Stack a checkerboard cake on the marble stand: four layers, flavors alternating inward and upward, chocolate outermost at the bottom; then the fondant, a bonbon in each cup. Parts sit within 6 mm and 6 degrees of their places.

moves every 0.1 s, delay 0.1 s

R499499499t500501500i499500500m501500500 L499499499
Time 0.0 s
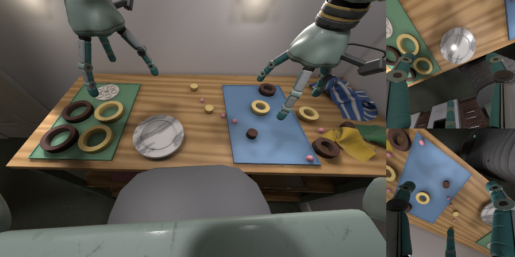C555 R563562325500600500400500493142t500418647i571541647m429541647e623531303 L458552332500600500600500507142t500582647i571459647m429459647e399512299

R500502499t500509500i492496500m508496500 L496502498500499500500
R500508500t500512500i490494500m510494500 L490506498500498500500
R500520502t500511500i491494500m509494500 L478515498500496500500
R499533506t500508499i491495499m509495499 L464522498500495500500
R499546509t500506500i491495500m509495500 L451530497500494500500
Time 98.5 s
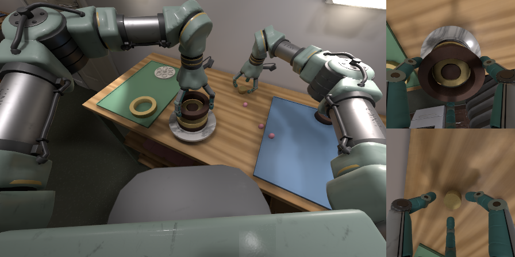C555 R568618406501598521448518416065t500459646i535521646m465520646e592556327 L502593347500600500598500481119t500569647i557467647m442467647e436532323

R499505498 L499505498t498494501
R499505498 L499505499t498494501
R499505498 L498505499t498494501
R499506498 L499505499t498494501
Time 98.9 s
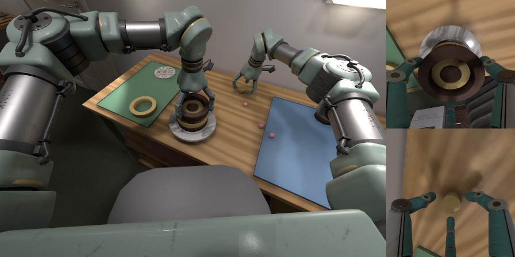C555 R568620406501598521448519416065t500459646i535521646m465520646e591557327 L502596347500600500598500481119t500569647i557467647m442467647e436534323

R499506498 L499505499t498494501
R499505498 L499505499t498494501
R499505498 L499506499t498494501
L499506499t498494501
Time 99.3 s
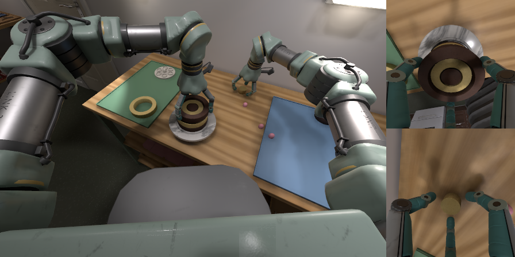C555 R568623406501598521448518416065t500459646i535521646m465520646e591559327 L502598347500600500598500481119t500569647i557467647m442467647e435536323

R499501498 L499506499t498494501
Lt498494501
Lt498494501
L499498499t498494501
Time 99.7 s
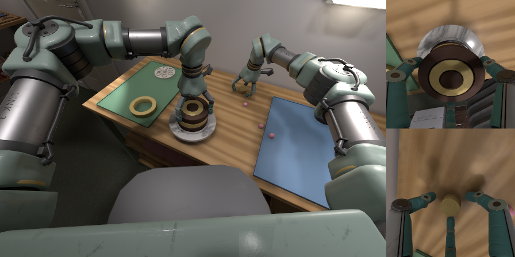C555 R568624406501598521448519416065t500459646i535521646m465520646e591559327 L502600347500600500598500481119t500569647i557467647m442467647e435537324

Lt498495501m514504501
Lt498495501
L499499498t498494501
Lt498494501m515505501
Lt498494501
Rt500503500i498498500m503499500 Lt499495501i488506501m512504501
Rt500511500i490494500m510494500 Lt499498501i495502501m504501501
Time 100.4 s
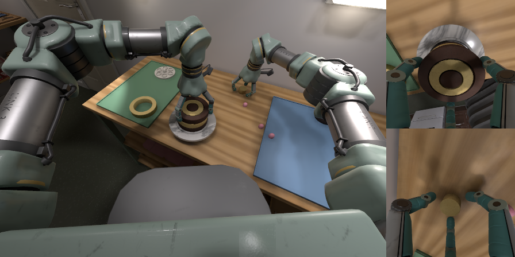C555 R568624406501598521448518416065t500459646i535521646m465520646e591559327 L502600347500600500598500481119t500569647i557467647m442467647e435537323

Rt500511500m510494500 L499498499t500501500i500499500m499500500
Rt500511500i490494500m510494500 Lt500502500i501499500m498499500
Rt500502499i497499499m503498499 L499497499t500503500i502498500m497498500
Rt500510497i487493495m513493495 L499491498t500504500i503498500m497498500
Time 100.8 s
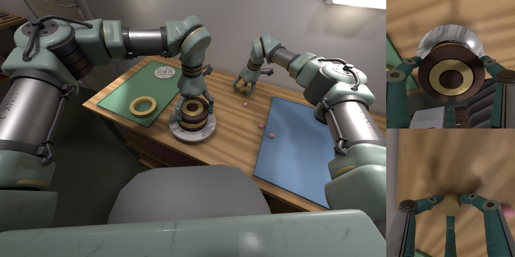C555 R568624406501598521448518416040t500472646i525514646m476514646e591559327 L502600347500600500598500481124t500572648i559466647m440466647e435537323

Rt500504500i496498500m503498500 L498483499t500510499i510494500m491494500
Rt500499501i500500501m500500501 L489474503t500509499i511494500m491494500
R499497498t500508497i488493495m513493495 L477469509
R499492498t500518491i476486487m525486486 L459473516
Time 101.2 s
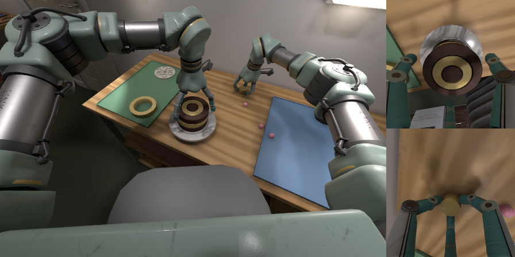C555 R568624406501598521448518416037t500473646i523513646m477513646e591559327 L499593348500600501598500481142t500582647i571459647m430459647e433532322

R497484497t500521490i474485485m527485484 L446480521m499500500
R488473490t500519491i475486486m524486485 L436489526
R477465480t500518492m524486486 L433494528
R467461470 L432498529
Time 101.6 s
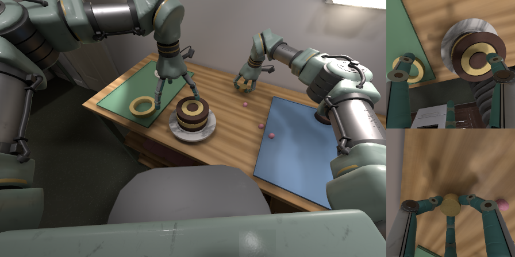C555 R565617404501598521448519416034t500475645i523513645m479512645e593555326 L481588356500600500598500481142t500582647i571459647m429459647e421529318

R461460463 L432501529
R456462459 L433508529
R452464456 L435517528
R450465456 L442531525
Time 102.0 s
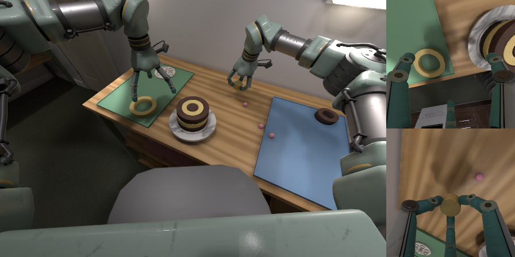C555 R552605391501598522448519417034t500475645i523513645m479512645e597548324 L459590366500600500598500481142t500582647i571459647m429459647e410530314

R450465456 L450543520
R450465456 L464549514501501500500
R451466456 L477548508
R452466456 L489538503
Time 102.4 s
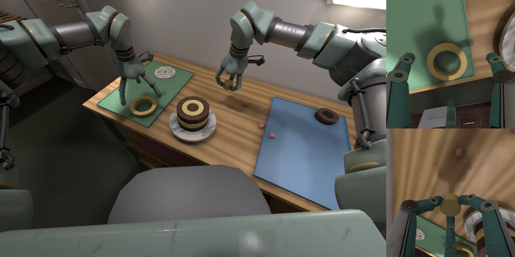C555 R536594377501598522448519417034t500475645i523513645m479512645e594540325 L445605371501600500598499480142t500582647i571459647m429459647e405539313

R453467457 L496527500
R453468458 L499514499500500501500
R453470458
R451475456 L501501498
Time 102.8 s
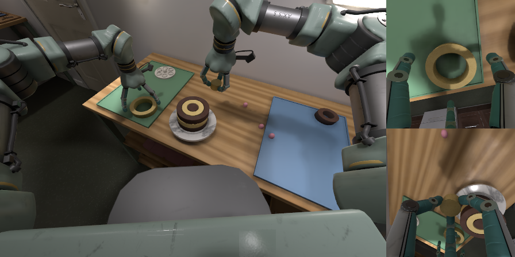C555 R521583363501598522448519417034t500475645i523513645m479512645e586533327 L444613372500600500598500480142t500582647i571459647m429459647e405543313

R451483455
R454500459
R461517466
R475529478i475488486
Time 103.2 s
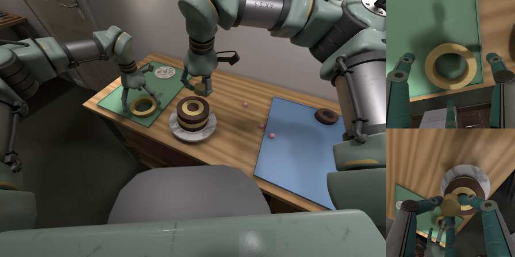C555 R507580351501598522448519417034t500475645i523512645m479512645e577529329 L444613372500600500598500480142t500582647i571459647m429459647e405543314

R488530488
R497523495 L501498499
R501514498
hold
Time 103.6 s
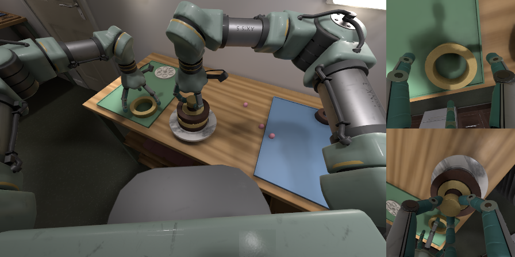C555 R502590347501598521448519417034t500475645i522513645m479512645e571536331 L444613372500600500598500480142t500582647i571459647m429459647e405543313

R501501499
hold
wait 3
R502499500 L502499499
R503499500
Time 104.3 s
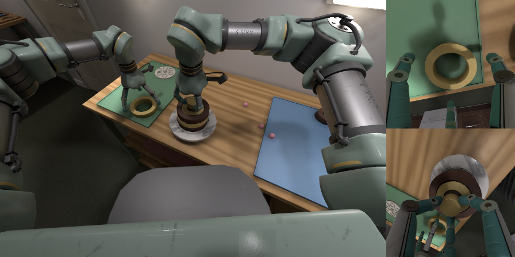C555 R502591347501598521448519416034t500475645i522513645m479512645e571537331 L444613372500600500598500480142t500582647i571459647m429459647e405543313

hold
hold
L501498499
hold
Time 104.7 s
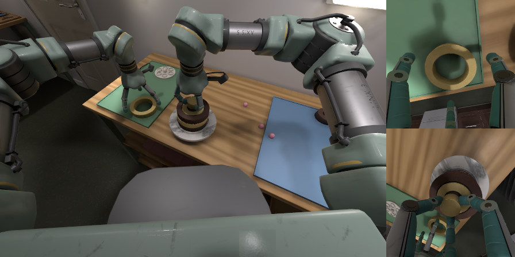C555 R503591347501598521448519416034t500475645i522513645m479512645e572537331 L444613372500600500598500480142t500582647i571459647m429459647e405543314

hold
R501500499
R501502499
R502504498
R502506498
R502505498
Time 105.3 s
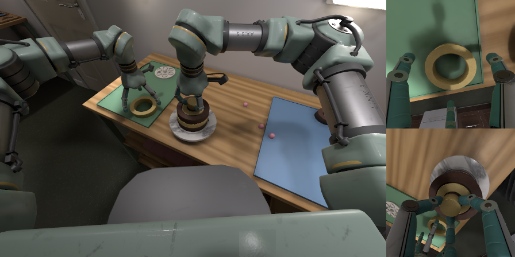C555 R503592347501598521448519416034t500475645i522513645m479512645e572538331 L444613372500600500598500480142t500582647i571459647m429459647e405543314

R501503499
R501499499
hold
hold
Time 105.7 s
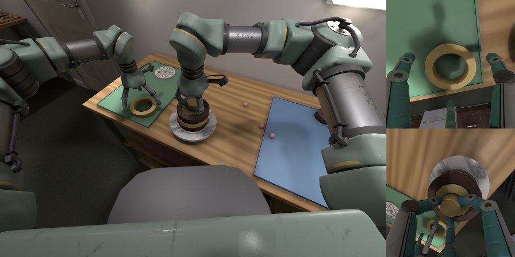C555 R503593347501598521448519416034t500475645i522513645m478512645e572538331 L444613372500600500598500480142t500582647i571459647m429459647e405543314

hold
Rm525487486
hold
Rt500515494i480489490m521490489
R500499499t500506498i492496497m508496497 L500504499
R500498499t500499500i501500500m499500500 L499511499
Rt500498500i501501500m499501500 L499519499
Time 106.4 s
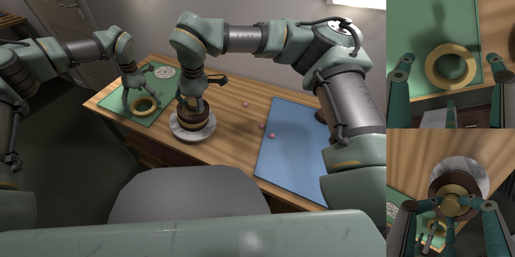C555 R503593347501598521448519416035t500474645i522513645m478512645e572538331 L444613372500600500598500480142t500582647i571459647m429459647e405543314

R500497499t500497500i502501500m498501500 L499523499
R500491499t500496500i503502500m497502500 L500520499
R502483499t500488500i511507500m488507500 L501515499
R511472500t500480501i518510501m482511501 L501507499
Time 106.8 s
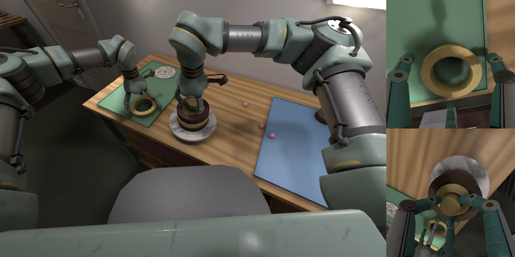C555 R503592347501598521448519416041t500471646i525514645m475514646e572538331 L444620372500600500598500480142t500582647i571459647m429459647e405548314

R524466500499500500500t500474501i523513501m477514501
R542470501t500479501i520511501m481512501
R557482502498500500500t500487500m488507500
R568495502497500500500
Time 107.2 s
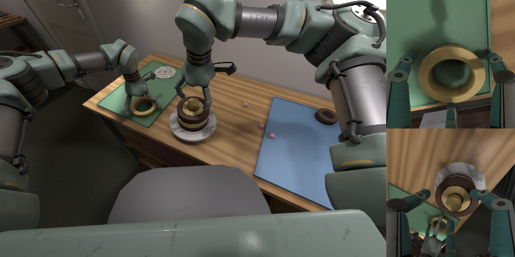C555 R509583347501598521448518416093t500444647i547527647m453527647e578531329 L444622372500600500598500480142t500582647i571459647m429459647e405549314

R573503502
R573508502497500500500i501501500
R572510503497500500500
R570512504497501500500
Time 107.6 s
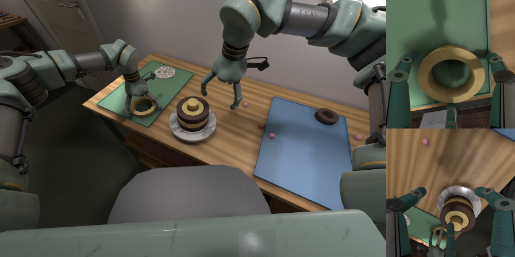C555 R531583349501598518448516416105t500439647i552530647m448530647e598532322 L444622372500600500598500480142t500582647i571459647m429459647e405549314

R569512505497501500500
R570512505497500500500m499501500
R571512505497500500500
R571510504497500500500
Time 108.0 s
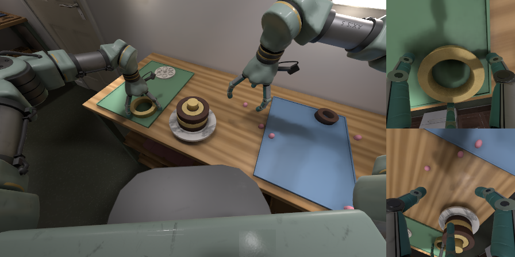C555 R554587351500599514448512416105t500439647i553530647m448530647e616536311 L444622372500600500598500480142t500582647i571459647m429459647e405549314

R570509504
R569509504497500500500
R568510505
R568512506497500500500
